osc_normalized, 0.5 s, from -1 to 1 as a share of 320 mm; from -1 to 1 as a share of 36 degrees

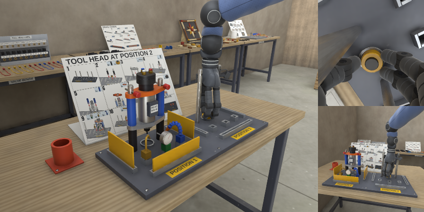R 847 -324 846, 0 0 -100, -94 33 0, 30, tips 0 -27 177, 15 25 178, -15 25 178. Base. Camera 180 291 1213, 80 -48 -36, -51 -86 0

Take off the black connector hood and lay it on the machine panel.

[-0.007, 0.001, 0.231, 0.004, -0.003, 0.197, 0.14, 0.000, -0.051, 0.000, 0.000, 0.055, 0.000, 0.000, 0.055, 0.000, 0.000, 0.000, 0.000]
